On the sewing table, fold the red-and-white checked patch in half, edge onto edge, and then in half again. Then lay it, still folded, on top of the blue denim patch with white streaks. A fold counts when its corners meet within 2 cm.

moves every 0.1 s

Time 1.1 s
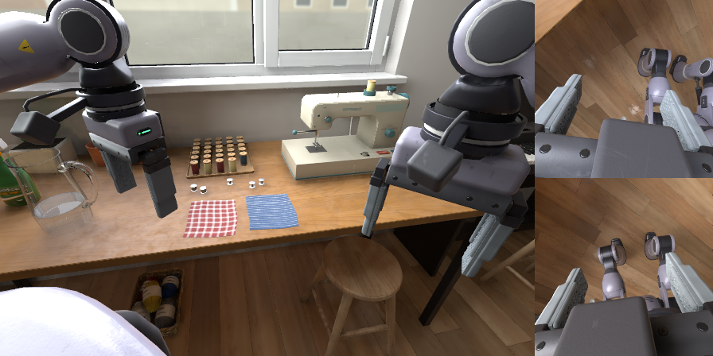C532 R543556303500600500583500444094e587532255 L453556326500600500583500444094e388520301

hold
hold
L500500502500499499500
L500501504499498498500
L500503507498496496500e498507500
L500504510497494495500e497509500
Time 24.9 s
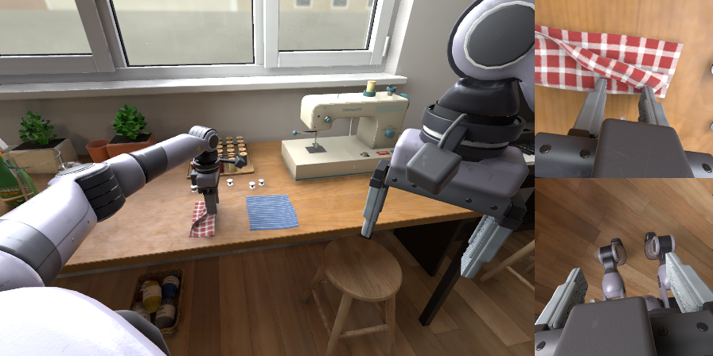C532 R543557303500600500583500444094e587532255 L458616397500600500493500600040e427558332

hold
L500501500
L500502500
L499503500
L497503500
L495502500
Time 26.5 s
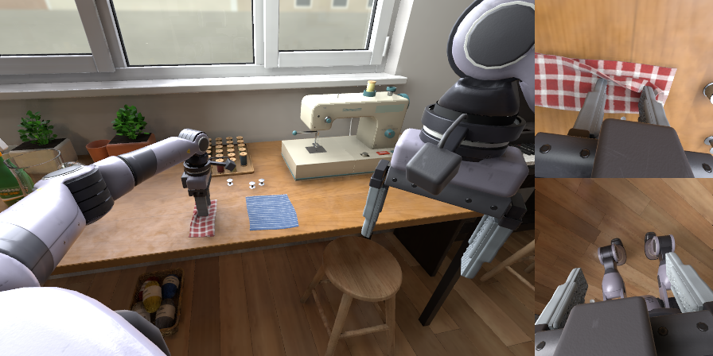C532 R543557303500600500583500444094e587532255 L452618396500600500493500600040e423558330

L494500500
L494501499
L495501499
L496500499
hold
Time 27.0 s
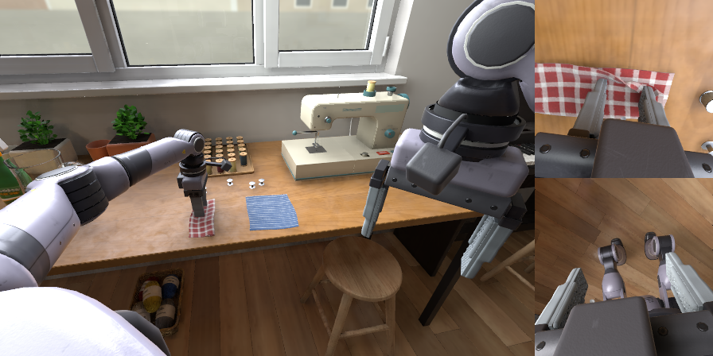C532 R543557303500600500583500444094e587532255 L449618396500600500493500600040e421558329

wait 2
L499500500
L498500500
L496499500
L494498500
L493497500
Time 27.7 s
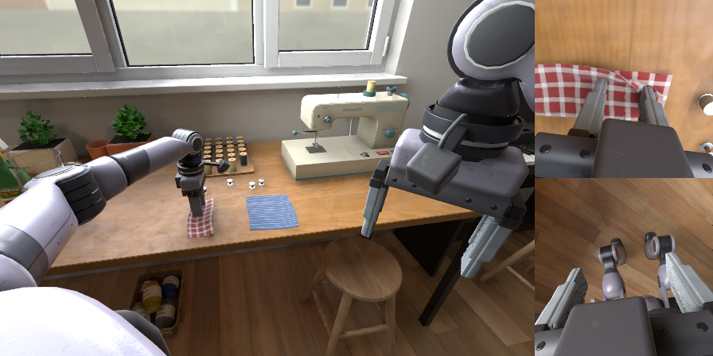C532 R543557303500600500583500444094e587532255 L447618396500600500493500600040e420558329

L493496500
L494494501
L494492502
L496491503
L498491504
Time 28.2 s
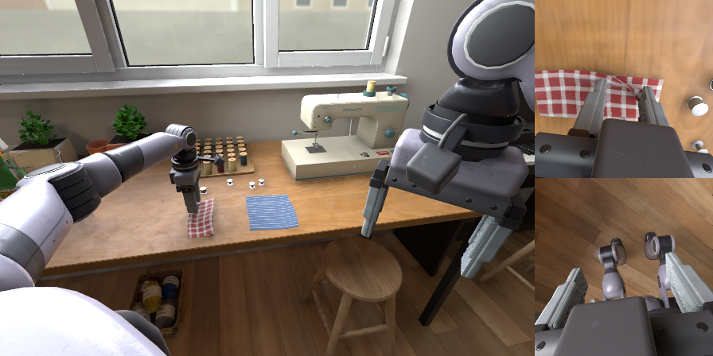C532 R543557303500600500583500444094e587532255 L444615396500600500493500600040e419556329

L501491505
L504491507
L506493509
L507494510
L507495509
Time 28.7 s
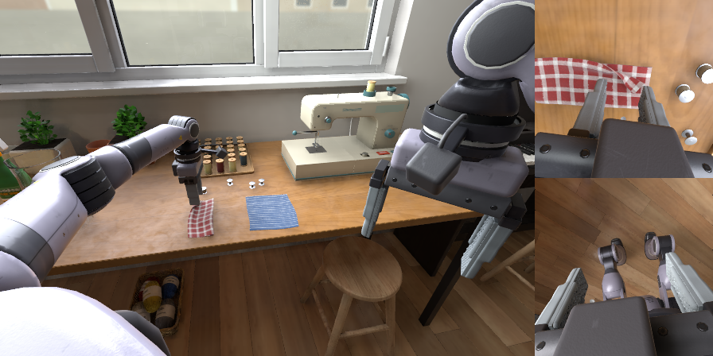C532 R543557303500600500583500444094e587532255 L446610400500600500493500600040e425554331

L507496508
L506498506
L504499504
hold
hold
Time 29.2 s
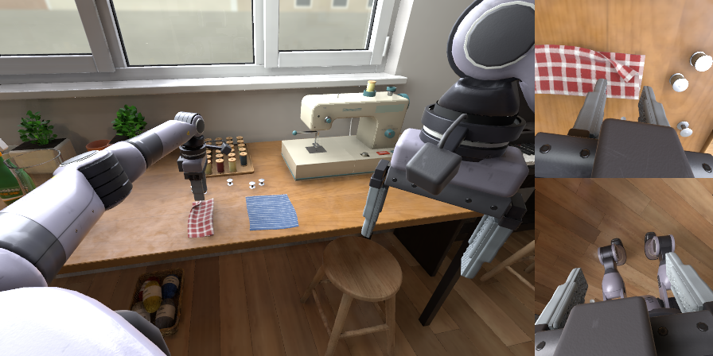C532 R543557303500600500583500444094e587532255 L449609403500600500493500600040e431553333

hold
L500500500500499500497
L501501500
L503501500
L503501499
L504502498500500500497
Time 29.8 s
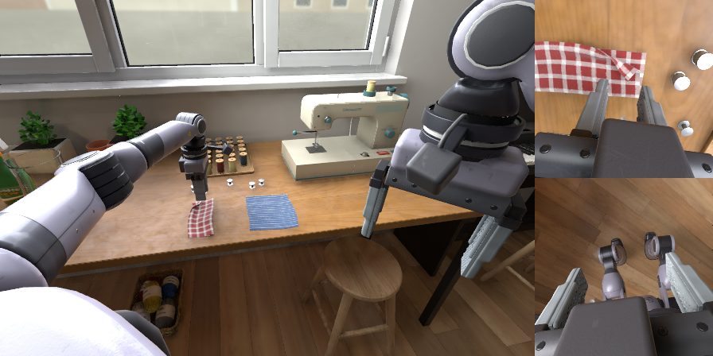C532 R543557303500600500583500444094e587532255 L450609403500600500492500600033e431553333

L504503498
L505503498
L506504498
L505506498
L505507497
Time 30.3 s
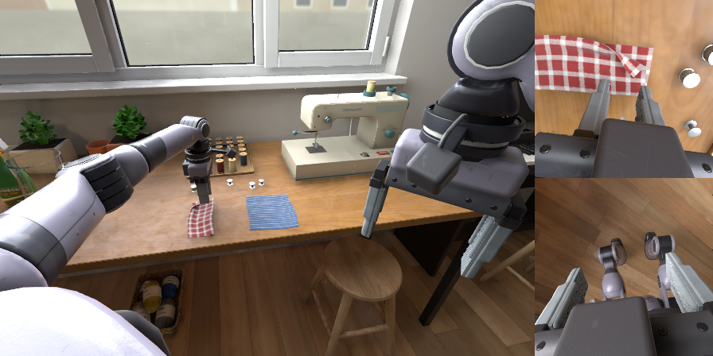C532 R543557303500600500583500444094e587532255 L452612402500600500492500600033e431555333

L505508497500500500503
L504509497
L501510497
L498509497
L494506498500500500497
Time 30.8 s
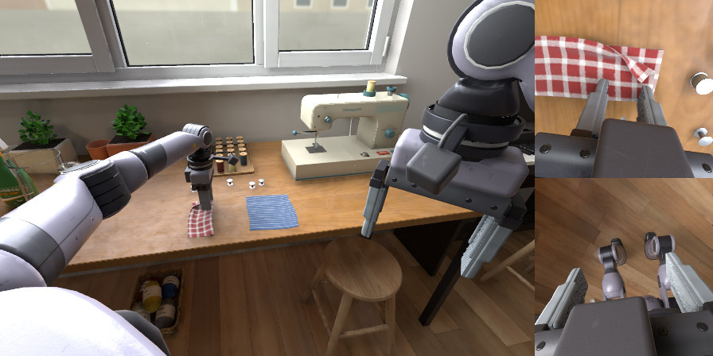C532 R543557303500600500583500444094e587532255 L453616400500600500492500600036e429557332

L490504498
L488502498
L488501499
L488501499500500500497
L488502499
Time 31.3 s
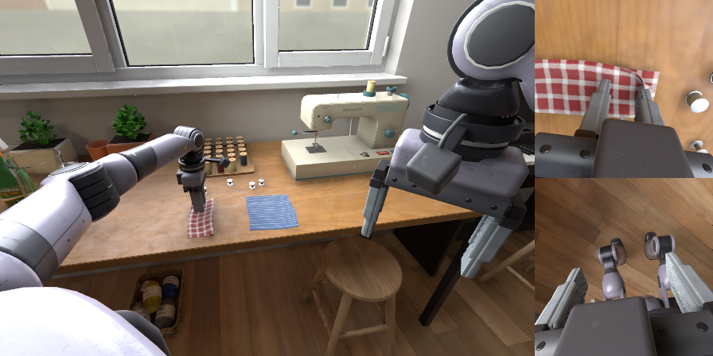C532 R543557303500600500583500444094e587532255 L447617399500600500492500600032e425557331

L488502499
L490502499
L491502500
L491501500
L491501499
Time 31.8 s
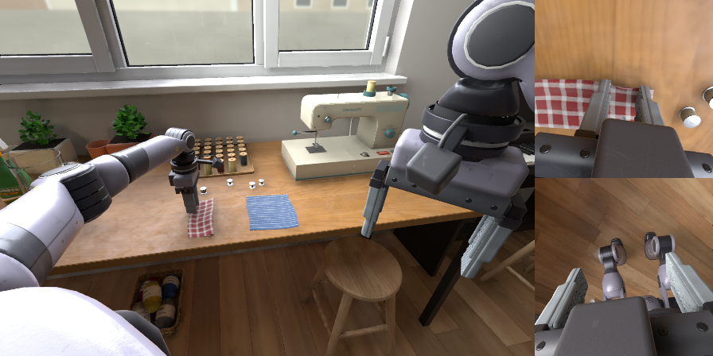C532 R543557303500600500583500444094e587532255 L441618399500600500492500600032e422557330

L492501499
L494501499
L494500499
L495499499
L496499499
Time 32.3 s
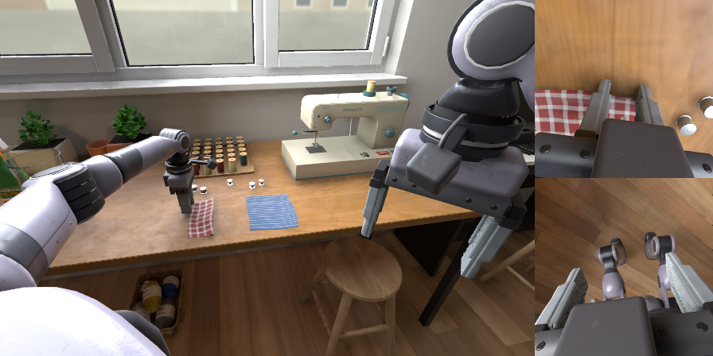C532 R543557303500600500583500444094e587532255 L438618399500600500492500600032e420557329

L498500500
L498500500
hold
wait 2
L500499500
L500497500
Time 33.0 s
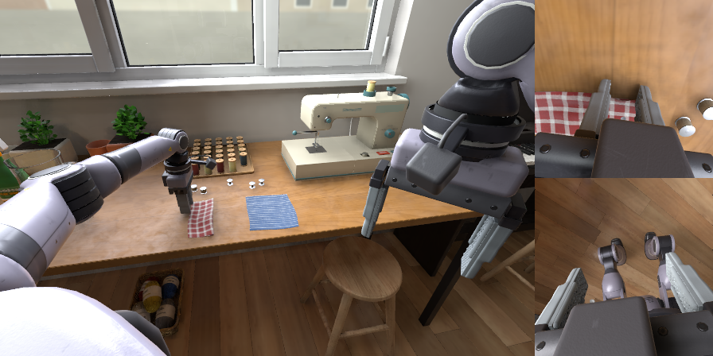C532 R543557303500600500583500444094e587532255 L438618398500600500492500600032e419557329

L501494501500499500500
L502492502
L504492502500498500500
L506491503500498500500
L509492505500497500500
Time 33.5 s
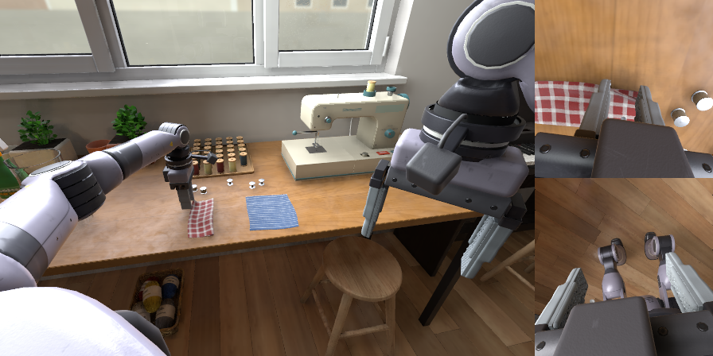C532 R543557303500600500583500444094e587532255 L439614399500600500490500599032e421556330

L510494506500497500500
L512496506500497500500
L512499506500497500500
L511502506
L509504505500498500500
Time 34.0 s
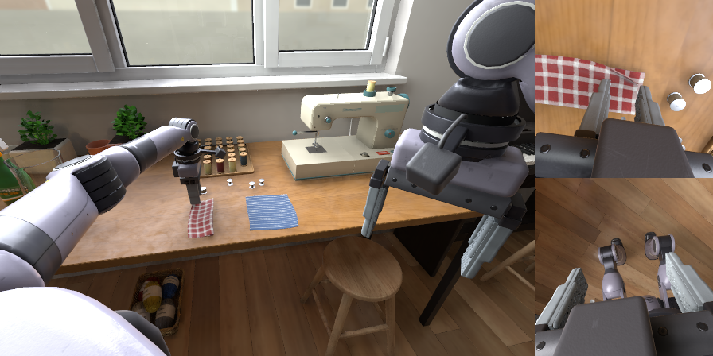C532 R543557303500600500583500444094e587532255 L445613403500600500485500599032e429555333

L507505503500498500500
L505505502501498500500
L503504501
L502503501500499500500
hold
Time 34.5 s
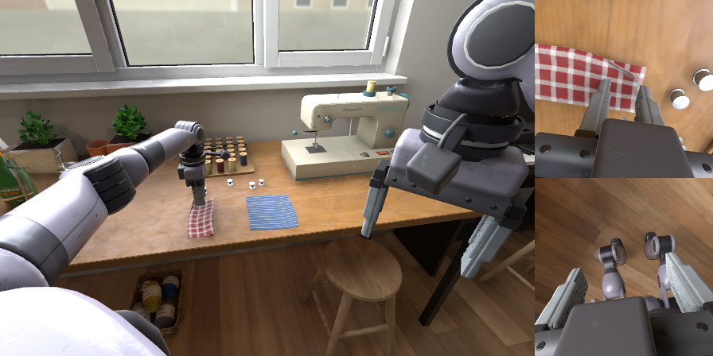C532 R543557303500600500583500444094e587532255 L448615404500600500482500598032e432555333

hold
hold
hold
L498501499
L497502499
L496502499
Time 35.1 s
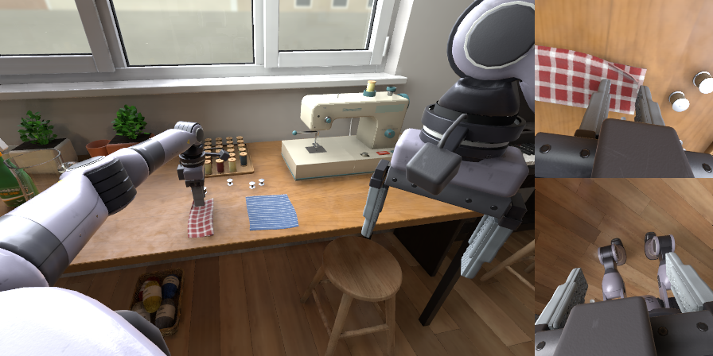C532 R543557303500600500583500444094e587532255 L447616403500600500482500598032e432555333

L496502498
L496503498
L496503498
L496503499
L497503499
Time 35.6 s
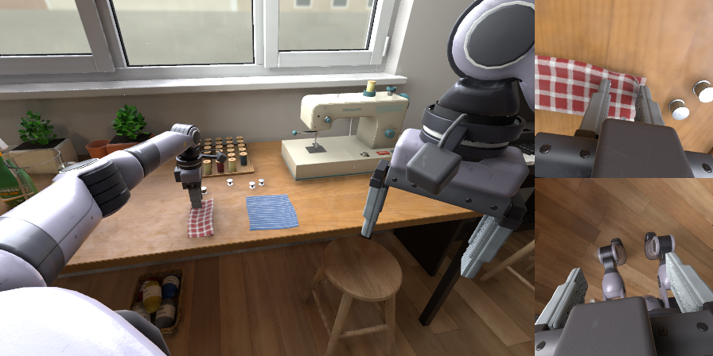C532 R543557303500600500583500444094e587532255 L445617403500600500482500598032e429556332

L499504499
L500504499
L500503500
L501503500
L501503500
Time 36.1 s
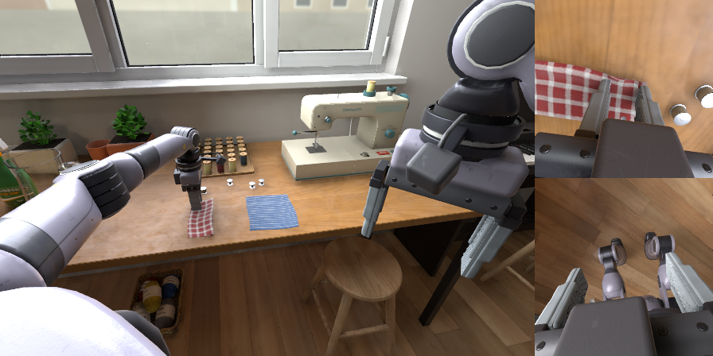C532 R543557303500600500583500444094e587532255 L445619402500600500482500598032e429557332

L500503500
L500503500
L500504500
L500500500
hold
hold
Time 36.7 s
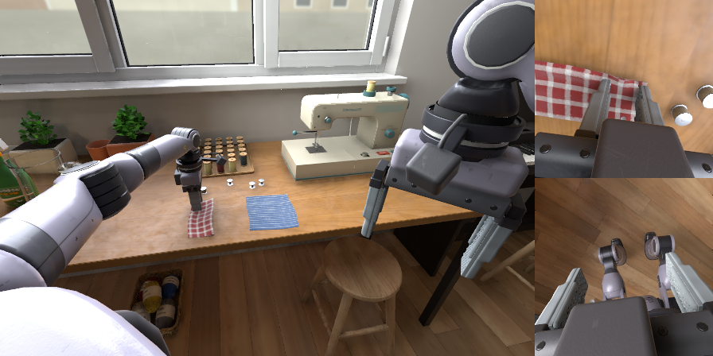C532 R543557303500600500583500444094e587532255 L445619402500600500482500598032e429557332

hold
hold
hold
L500501500
L500502500
L500503500
hold
L500504500
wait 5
L500504500500500501497
hold
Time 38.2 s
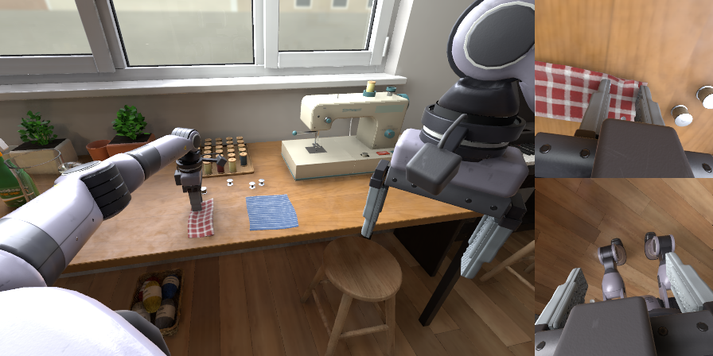C532 R543557303500600500583500444094e587532255 L445619403499600500482500598032e429557332

L500504500500500500500
L500504500500500500508
hold
L500504500500500500497
hold
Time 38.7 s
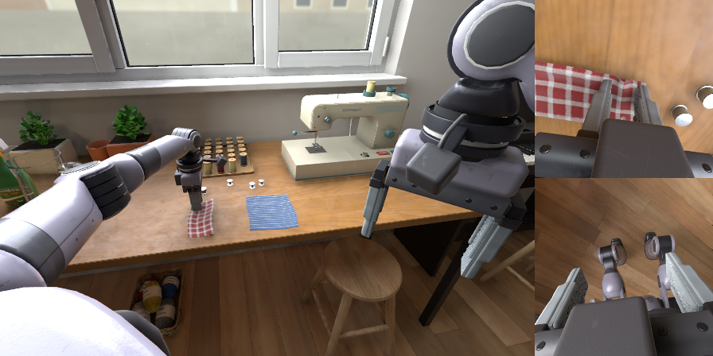C532 R543557303500600500583500444094e587532255 L445619403499600500481499598030e429557332

hold
hold
L500504500499500500497
hold
L500505500500500500497
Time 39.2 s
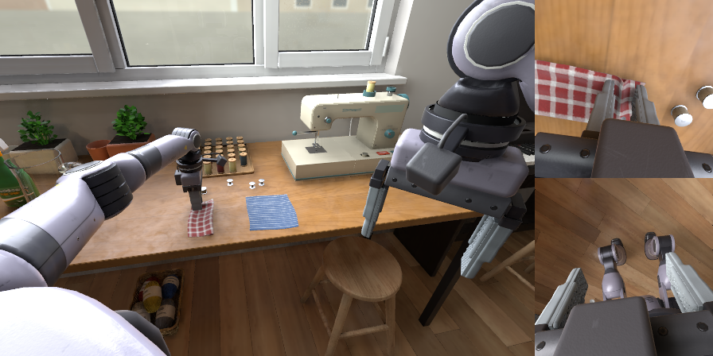C532 R543557303500600500583500444094e587532255 L445619403499600500481500598021e430557333

L500504500
L500504500500500500497
hold
L500504500500500500497
hold
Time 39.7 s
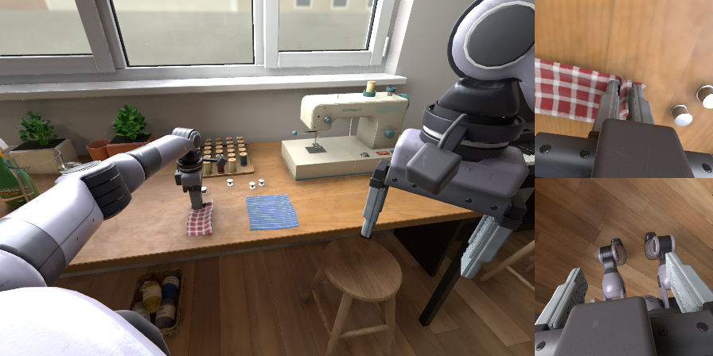C532 R543557303500600500583500444094e587532255 L445619403499600500481500598015e430557333

L499505500500500500497
hold
L499504500499501500497
hold
L500504500500500500497
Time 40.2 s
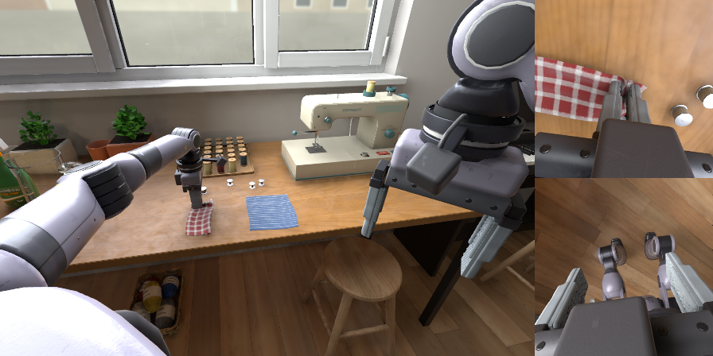C532 R543557303500600500583500444094e587532255 L445619403500600500482500598005e430557333

hold
L499504500500500500497
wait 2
L499505500
hold
L499504500500500500508
hold
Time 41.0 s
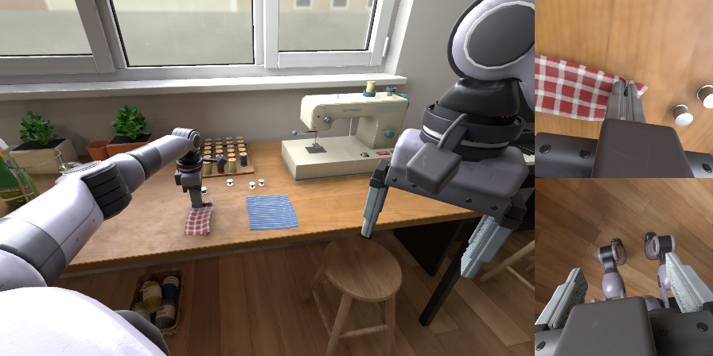C532 R543557303500600500583500444094e587532255 L445619403500600500482500598002e430557333

hold
hold
hold
hold
L499505500
hold
L499504500
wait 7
L500502500500500500507
L500499500
L500496500502500501500
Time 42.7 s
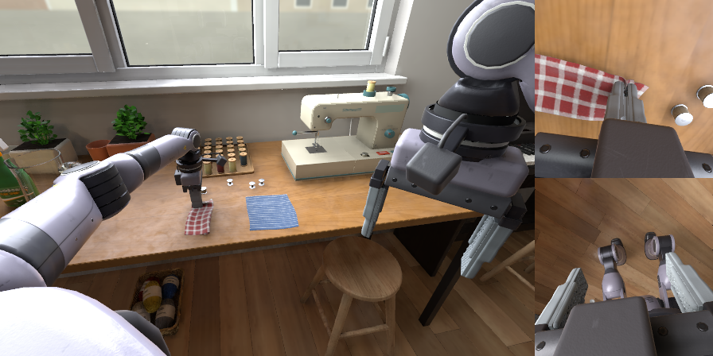C532 R543557303500600500583500444094e587532255 L445619402500600500482500598003e429557332

L500493499503500501500
L499492498504500501500
L500491497505500500500
L500492497506500501500
L500493496506500501500
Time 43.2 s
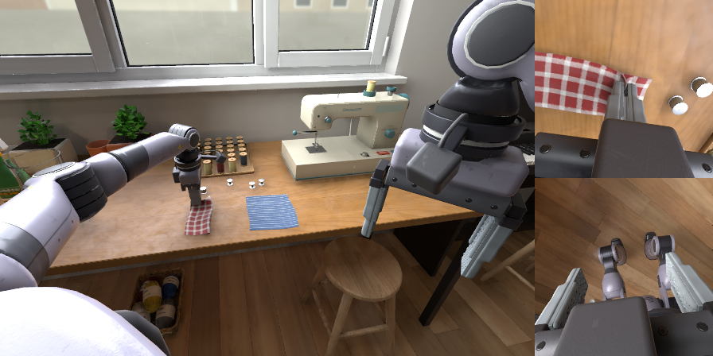C532 R543557303500600500583500444094e587532255 L445615401498600509482491598003e420556329

L500495497504500501500
L500497498503500500500
hold
hold
hold
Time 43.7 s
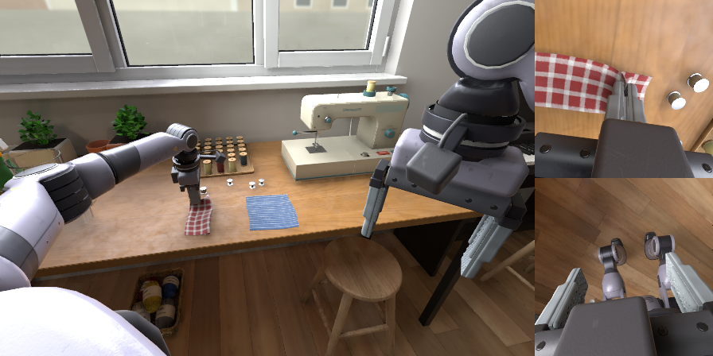C532 R543557303500600500583500444094e587532255 L445613400497599513482486597003e416556328

L500501500499500500500
L501503501498500500500
L501505502496500500500
L500505502496500499500
L500505502496500499500
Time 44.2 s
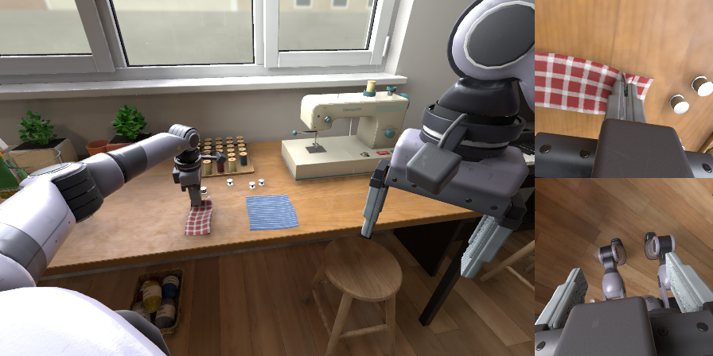C532 R543557303500600500583500444094e587532255 L445615401498600508482492598003e419557329

L499505502496500499500
L500505502495500500500
L500504502495500500500
L501504501496500499500
L500503501
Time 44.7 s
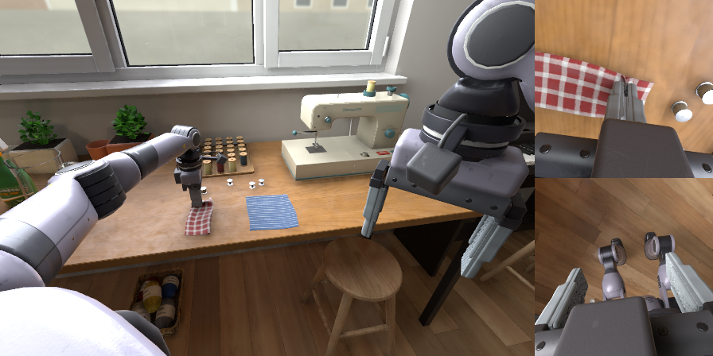C532 R543557303500600500583500444094e587532255 L445618402500600500482500598003e428557332

L500503500
L499503500
L500503500
L500503501
L500504500
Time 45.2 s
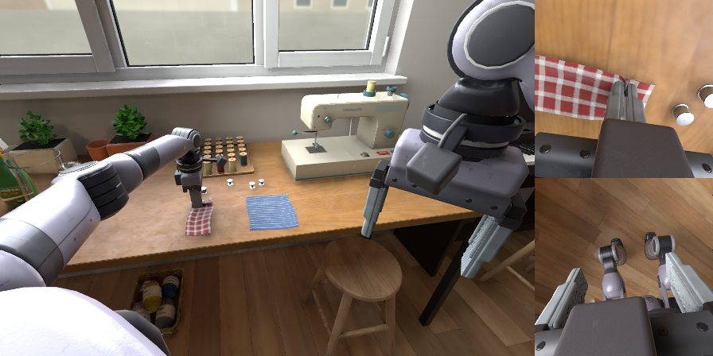C532 R543557303500600500583500444094e587532255 L445619402500600500482500598003e429557332

hold
L500500500
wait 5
L500500500500500500533
hold
hold
hold
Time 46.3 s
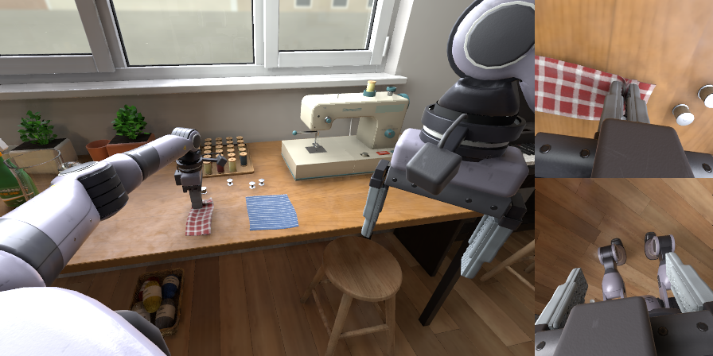C532 R543557303500600500583500444094e587532255 L445619402500600500482500598023e428557332

hold
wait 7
L500499500
L500498500
L500495499
L500492498
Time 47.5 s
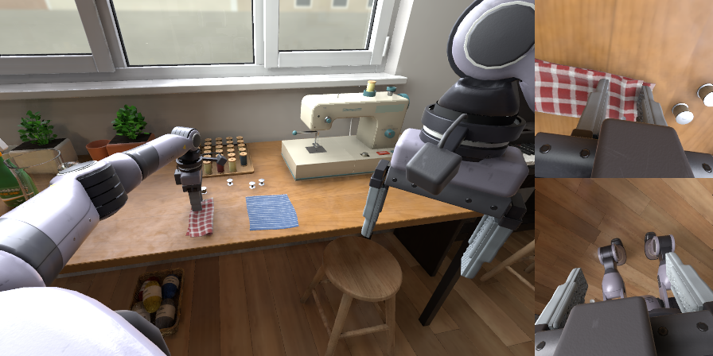C532 R543557303500600500583500444094e587532255 L445618402500600500482500598036e428557332

L501490496
L502489493
L502490490
L502491487
L503492484499500500500
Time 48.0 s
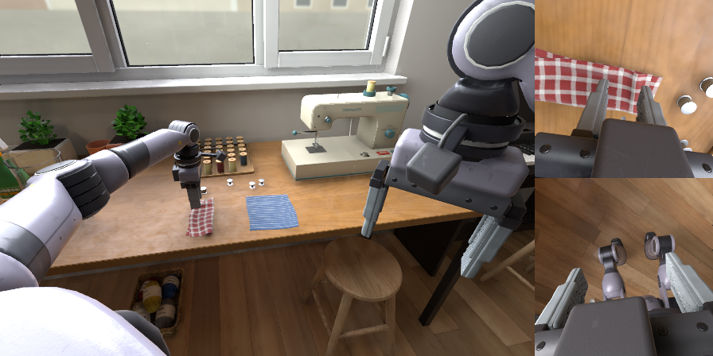C532 R543557303500600500583500444094e587532255 L446613398500600500482499598036e421556330

L504494483
L505497482
L505500483
L504502484
L503503486
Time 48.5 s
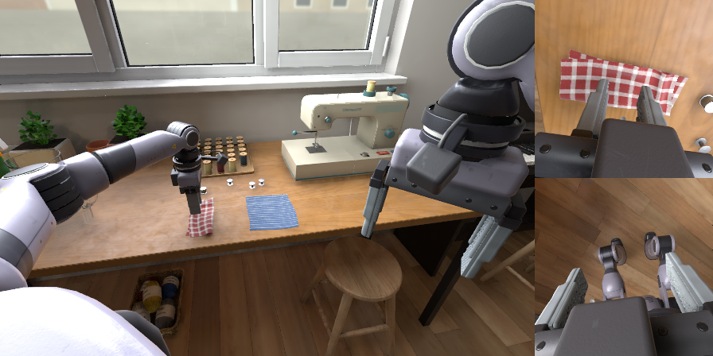C532 R543557303500600500583500444094e587532255 L448611389499600500482500598036e413555326

L503504489
L502504491
L502503494
L500502497
L500501499
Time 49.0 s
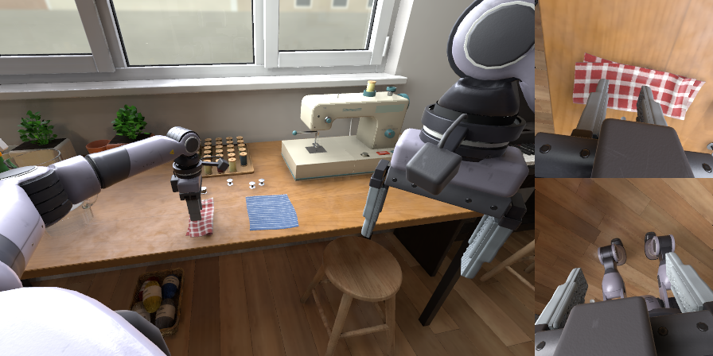C532 R543557303500600500583500444094e587532255 L449613385500600500482500598036e410555325

hold
hold
L502500500
L504500499
L506500499
L507501499
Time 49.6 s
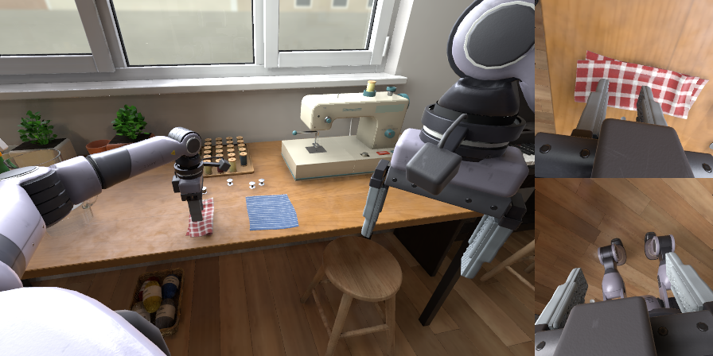C532 R543557303500600500583500444094e587532255 L450613384500600500482500598036e410556325

L509502499
L510502498
L510503498
L509505499
L507507499
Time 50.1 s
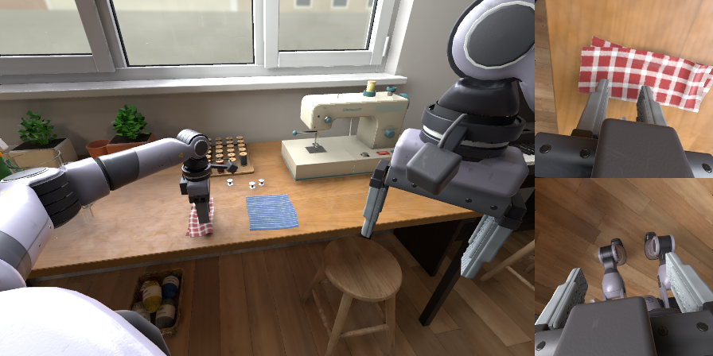C532 R543557303500600500583500444094e587532255 L455614384500600500482500598036e413557326

L504507499
L503507499
L502506500
L501505500
L500503500
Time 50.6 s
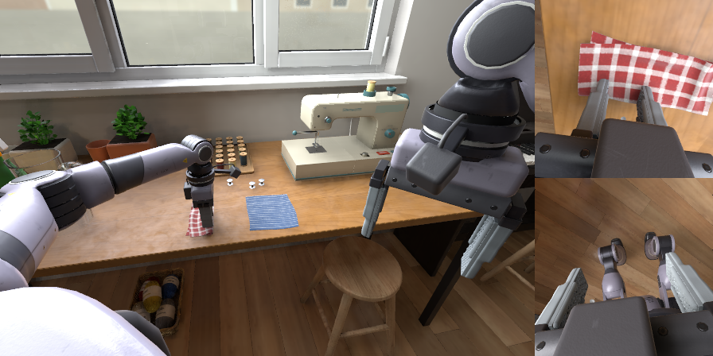C532 R543557303500600500583500444094e587532255 L457618383500600500482500598036e414558326

hold
hold
hold
L499500500
hold
L498500500
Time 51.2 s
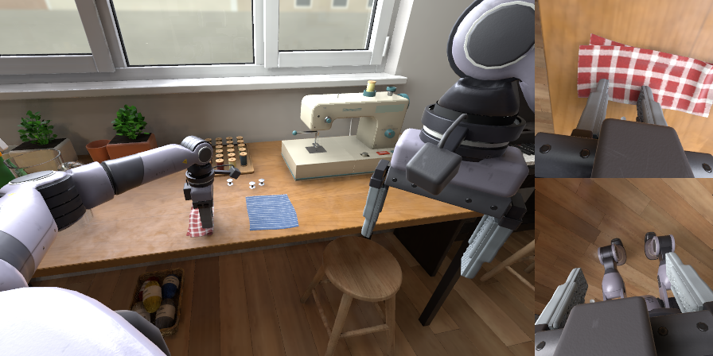C532 R543557303500600500583500444094e587532255 L457618383500600500482500598036e414558326

L498500500
L497500500
L497500500
L496500501
L496500501
